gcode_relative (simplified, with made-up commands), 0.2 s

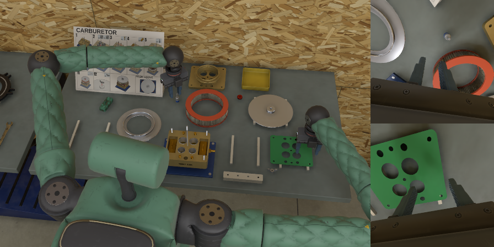R 599 -557 42, 0 0 -100, 9 -100 0, 66. L 755 28 111, -1 0 -100, 65 -76 0, 28. Base. Camera -575 -334 1512, 63 15 -76, 21 -98 -2

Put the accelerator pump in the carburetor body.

T2 G91 G1 X32.6 Y3.4 Z-14.9 A0.3 B-0.1 C1.7 S28.4
